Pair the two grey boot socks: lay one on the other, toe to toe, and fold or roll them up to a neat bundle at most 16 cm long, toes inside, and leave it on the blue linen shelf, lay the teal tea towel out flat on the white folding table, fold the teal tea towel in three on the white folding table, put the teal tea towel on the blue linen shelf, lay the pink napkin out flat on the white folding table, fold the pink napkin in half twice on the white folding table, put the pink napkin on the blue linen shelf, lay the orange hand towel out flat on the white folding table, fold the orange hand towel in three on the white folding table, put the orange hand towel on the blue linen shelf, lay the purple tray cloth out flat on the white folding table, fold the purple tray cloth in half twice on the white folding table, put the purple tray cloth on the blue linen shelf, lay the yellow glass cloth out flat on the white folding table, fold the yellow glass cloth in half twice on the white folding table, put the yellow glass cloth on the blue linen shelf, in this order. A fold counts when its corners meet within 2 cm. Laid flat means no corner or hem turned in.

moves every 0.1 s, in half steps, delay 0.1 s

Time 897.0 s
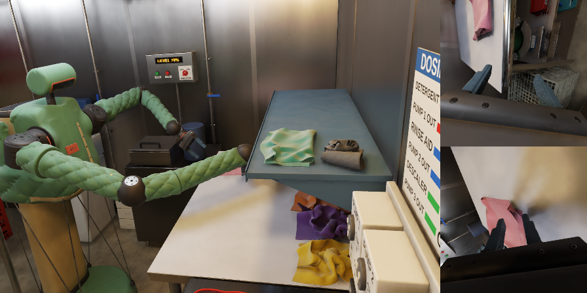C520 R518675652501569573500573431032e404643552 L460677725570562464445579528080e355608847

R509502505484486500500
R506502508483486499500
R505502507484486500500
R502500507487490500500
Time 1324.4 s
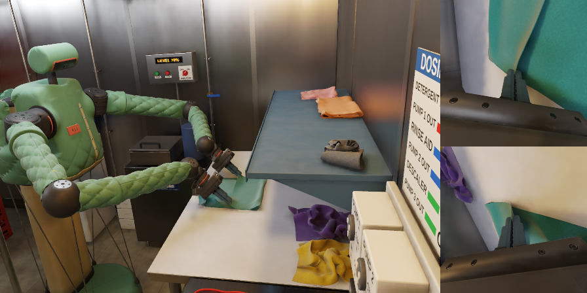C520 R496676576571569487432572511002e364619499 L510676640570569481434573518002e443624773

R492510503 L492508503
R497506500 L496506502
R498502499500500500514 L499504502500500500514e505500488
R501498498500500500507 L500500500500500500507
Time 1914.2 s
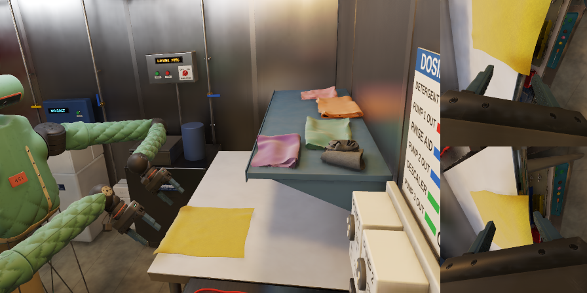C520 R427671516570571492430571508073e332636408 L441671583569569478434573519073e400633720

R501534498 L501534498
R503542500500500500505e500520503 L503540500501500498505e502516494
R504538498 L504536498
R507528498 L507528498
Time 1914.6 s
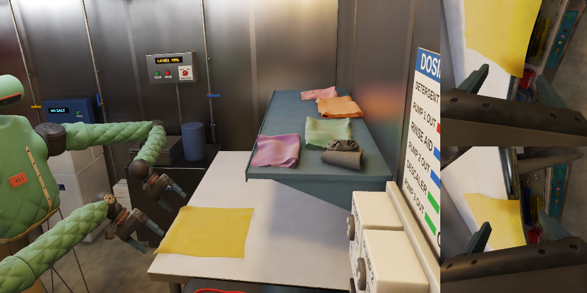C520 R428680516570571492430571508090e332639409 L442679583570569479434573520090e400636720

R512518495 L512516495498500499500
R518508491500500497500 L519506493
R526502488500500494500 L528500489498500496500
R530500486500500494500 L532498488500500494500
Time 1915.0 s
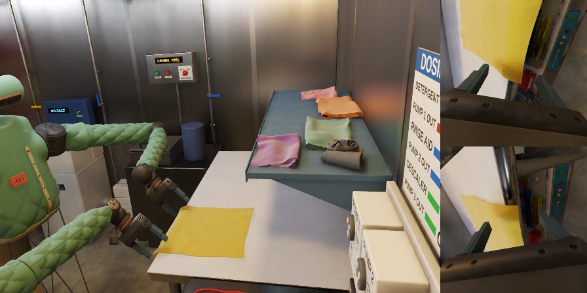C520 R432683515571570491431572508090e332642409 L446683582570568478435573519090e400638719

R528498489500500494500 L526498488500500494500
R521496494500500494494 L519496493498500493494
R510490498500500494500 L508492497
R499484502500498494482 L497486500498500496486
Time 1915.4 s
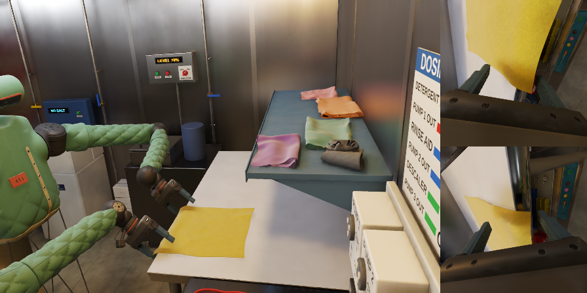C520 R438684513574567491433574508090e333643410 L452683580573565478438576519084e401639717

R493478499 L493480502498500496500
R493470499501500496487 L494470500498500496487
R493470499 L493472502
R496470499498500496489 L495476503500500497490
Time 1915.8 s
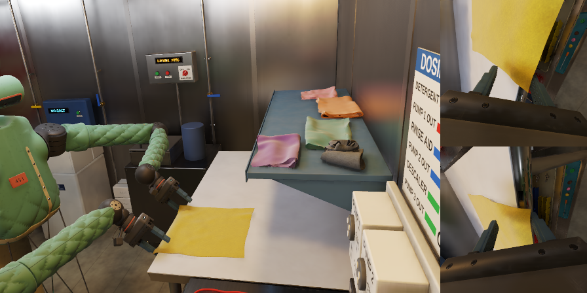C520 R436680513575565492435576508060e332642409 L451679580574563477440578518060e401639718

R490486499e503492500 L493488502
R490490499500500500490 L492490501501500498490e507494495
R491492498 L492490501
R491494498500500500493 L493492499500500500493
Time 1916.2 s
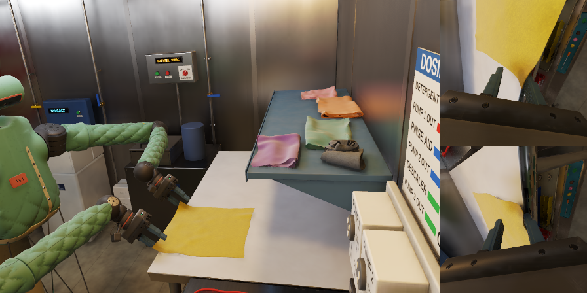C520 R435677513576565492436576507040e332640409 L450677581575562477441578518040e401637719

R493494499 L494494500
R493498499500500500494 L494500500500500500494
R494502500 L494504500
R496506499500500500493 L494506500500500500493
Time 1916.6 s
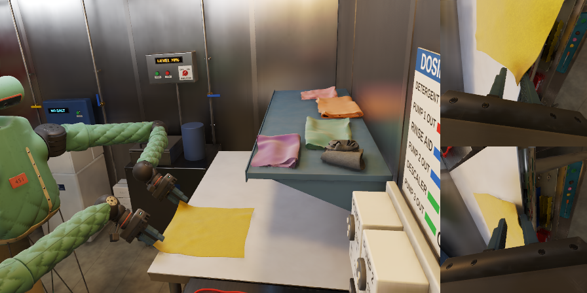C520 R434677513576565491436576507027e331640408 L449677581575562477440578518027e401636719

R496506499 L494506500
R493504499500500500489 L494506500500500500489
R490506499 L493508502
R490508499501500498495 L490508502500500500495
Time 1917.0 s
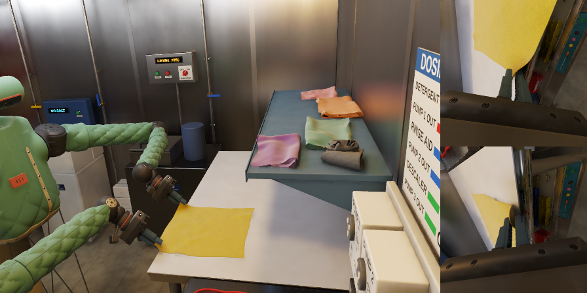C520 R433678513576565491435576507008e331641408 L448678581575562477440578518008e400637719

R492508501501500498492 L490506502
R492506501 L492502501
hold
hold
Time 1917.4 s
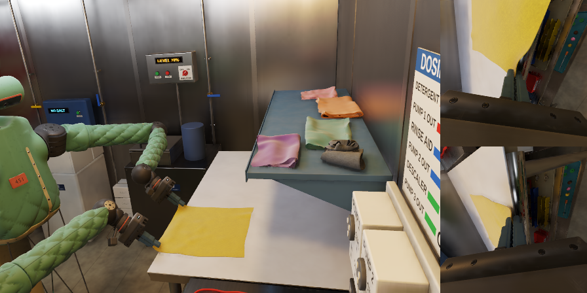C520 R432680513576565492436576507002e329642408 L447680582575562477440578518002e400638720

L497498497
hold
hold
L497498500
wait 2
R496492502 L496494499
